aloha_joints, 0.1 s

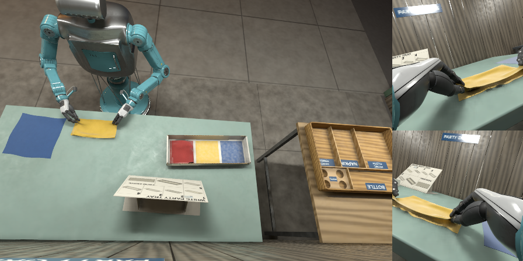R joints 12 29 -24 118 14 -25 42, 526 -109 829, 47 58 -67, 82 1 57, 0, tips 14 42 125, 23 48 125, 4 51 126. L joints 10 27 -21 118 17 -26 37, 526 113 829, 47 -57 -68, -82 0 -57, 0, tips 13 -40 125, 21 -52 126, 4 -49 125. Torso joints 225. Base. Camera 1134 469 2076, -42 11 -90, -1 99 13
[0.175, 0.474, -0.374, 2.067, 0.292, -0.462, 0.643, 0.00, 0.013, -0.040, 0.125, 0.021, -0.052, 0.126, 0.004, -0.049, 0.125, 0.203, 0.513, -0.422, 2.055, 0.241, -0.434, 0.732, 0.00, 0.014, 0.042, 0.125, 0.023, 0.048, 0.125, 0.004, 0.051, 0.126, 0.225, 0.000, 0.000, 0.000]

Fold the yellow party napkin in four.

[0.175, 0.474, -0.374, 2.067, 0.292, -0.462, 0.643, 0.00, 0.016, -0.054, 0.119, 0.020, -0.043, 0.122, 0.004, -0.048, 0.123, 0.203, 0.512, -0.422, 2.055, 0.241, -0.434, 0.732, 0.00, 0.017, 0.054, 0.120, 0.020, 0.042, 0.122, 0.005, 0.048, 0.123, 0.225, 0.000, 0.000, 0.000]
